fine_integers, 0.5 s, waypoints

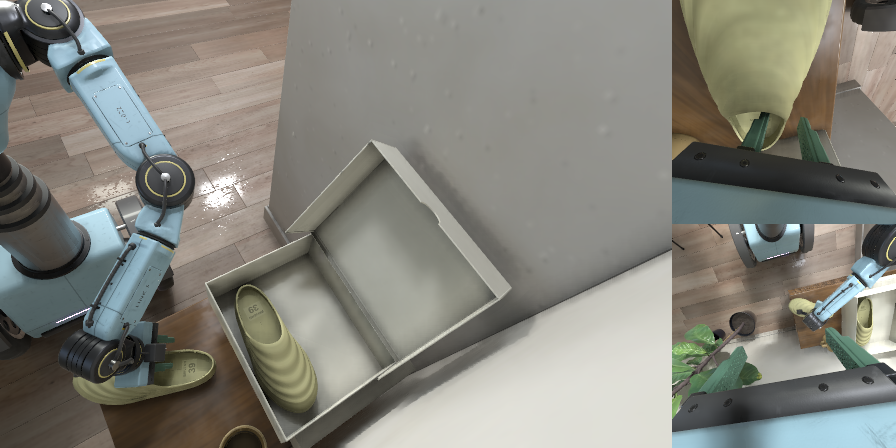R 421 -16 1169, 0 0 -100, 0 100 0, 110. L 517 174 641, 0 41 -91, -87 45 21, 40. Camera 766 220 1531, -33 43 -84, 54 82 20
42135,-1568,116918,1,31414,1,11000,51669,17395,64144,-14507,24966,5343,3966

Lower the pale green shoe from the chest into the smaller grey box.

42142,-1562,116914,1,31415,0,11000,51629,17881,62971,-14514,24957,5308,0
